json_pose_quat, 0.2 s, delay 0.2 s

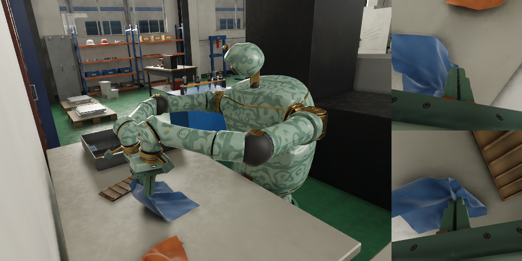R 599 -123 88, -10 0 -99, 0 -100 0, 2. L 629 55 133, 12 -14 -98, 99 0 13, 2. Base. Camera 849 753 570, -48 -82 -32, -85 52 -7
{"right": {"position": [0.599, -0.123, 0.088], "rotation": [0.002, -0.999, 0.000, 0.050], "gripper": 0.002}, "left": {"position": [0.629, 0.055, 0.133], "rotation": [0.095, 0.706, 0.701, -0.006], "gripper": 0.002}, "base": [0.000, 0.000, 0.000]}

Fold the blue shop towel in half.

{"right": {"position": [0.606, -0.122, 0.084], "rotation": [0.001, -0.999, 0.000, 0.042], "gripper": 0.000}, "left": {"position": [0.636, 0.056, 0.128], "rotation": [0.099, 0.707, 0.701, 0.000], "gripper": 0.000}}
